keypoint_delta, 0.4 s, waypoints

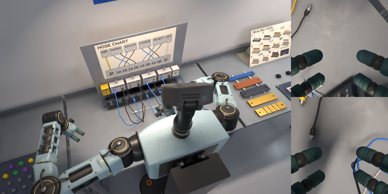R 93 963 566, -1 100 0, -65 -1 76, 40, tips 19 -28 113, 19 28 113, -19 28 113, -19 -28 112. L -413 894 426, 8 99 12, -85 1 52, 40, tips 19 28 113, 19 -28 113, -19 -28 112, -19 28 112. Base. Camera 1115, -3 80 60, 100 4 0

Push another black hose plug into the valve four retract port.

R535599435477499491520500505t500500500i500500500m500500500r500499500 L500500500496500502504500498t500500499i500500499m500500500r500500500 B500500500
